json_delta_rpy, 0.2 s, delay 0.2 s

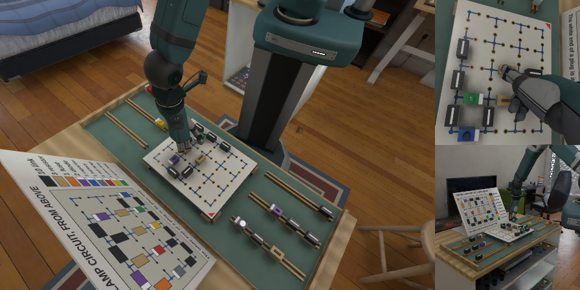R 470 -177 106, -47 -38 -80, 61 51 -60, 0, tips 65 95 80, 23 69 99, 5 72 105. Base. Camera 785 68 599, -53 -20 -83, -43 90 5

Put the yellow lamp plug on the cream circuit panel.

{"arm": {"position": {"x": -6.0, "y": -14.8, "z": 1.0}, "rotation": {"roll": 0.0, "pitch": 0.0, "yaw": -7.2}}}
